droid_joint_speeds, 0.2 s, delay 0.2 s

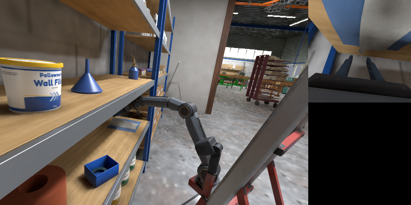R joints -18 26 74 40 36 -51, 981 352 64, 57 58 -58, -71 71 1, 54. Torso joints 15. Camera -210 855 533, 77 -59 -25, -59 -80 11

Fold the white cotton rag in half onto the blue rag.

[-0.01, 0.05, 0.06, 0.10, -0.09, -0.12, 0.58, 0.000]
